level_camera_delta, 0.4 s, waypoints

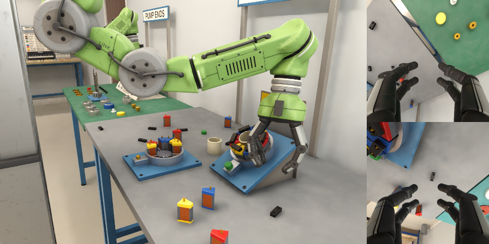R 193 266 536, -12 98 -18, 87 1 -50, 40, tips 18 -28 147, 18 28 147, -18 28 146, -18 -28 146. L -214 186 1303, 13 99 -3, 19 0 98, 40, tips 18 28 147, 18 -28 147, -18 -28 146, -18 28 147. Base. Camera 1263, 0 31 95, 100 1 0

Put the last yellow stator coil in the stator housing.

R492496497500500499501t500500499i500500500m500500500r500500500 L491497497500500499499t500500500i500500500m500501500r500499500 B415518500
